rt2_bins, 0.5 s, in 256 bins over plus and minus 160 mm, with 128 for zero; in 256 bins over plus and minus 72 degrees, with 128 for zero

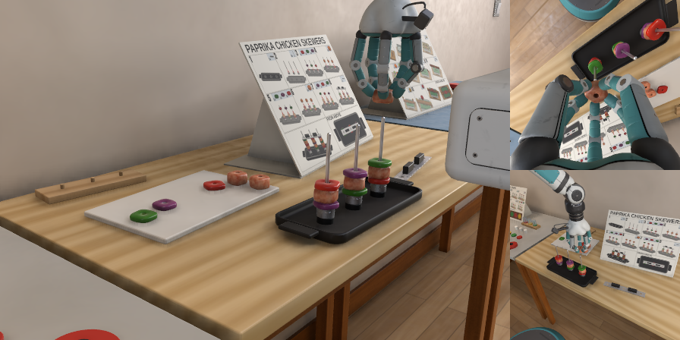R 440 -244 200, 0 0 -100, 100 4 0, 29, tips 0 -22 147, 23 -8 146, 14 19 147, -13 17 147, -19 -6 147. Base. Camera 17 628 334, 61 -74 -29, -77 -63 0

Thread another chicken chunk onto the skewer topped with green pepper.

0 128 127 128 128 128 128 233 128 127 129 130 127 129 129 130 129 127 129 129 126 127 128 128 128 128
